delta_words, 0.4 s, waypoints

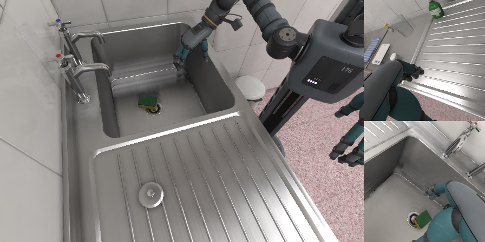R 62 479 562, 2 100 -6, -92 -1 -40, 96, tips 15 -9 124, 24 103 125, 6 103 125, -10 40 66, -21 39 60. L 356 347 202, 0 100 0, 44 0 90, 96, tips 15 12 123, 21 -106 124, 4 -106 125, -13 -107 122, -28 -104 102. Camera 837, 4 84 54, 100 -5 0

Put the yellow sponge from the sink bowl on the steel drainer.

R left 49 down 64 away 20 tipnear 2 cw 25 tipright 2 close 1t500500500i500500500m500500500r500501500l501500500 L right 0 tipaway 0
